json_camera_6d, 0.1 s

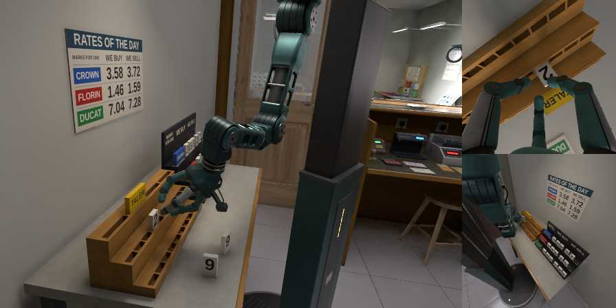R -162 135 758, -78 62 12, -56 -59 -58, 34, tips 0 -25 152, 22 13 152, -22 12 152. Base. Camera 503, 7 -95 -31
{"arm": {"position": [-0.162, 0.135, 0.758], "rotation": [0.290, 0.517, -0.805, -0.561, -0.590, -0.581], "gripper": 0.034, "thumb": [0.000, -0.025, 0.152], "index": [0.022, 0.013, 0.152], "middle": [-0.022, 0.012, 0.152]}, "base": [0.000, 0.000, 0.000]}

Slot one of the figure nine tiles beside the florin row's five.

{"arm": {"position": [-0.121, 0.183, 0.726], "rotation": [0.271, 0.471, -0.839, -0.719, -0.480, -0.502], "gripper": 0.034, "thumb": [0.000, -0.025, 0.153], "index": [0.022, 0.012, 0.152], "middle": [-0.022, 0.013, 0.153]}, "base": [0.000, 0.000, 0.000]}
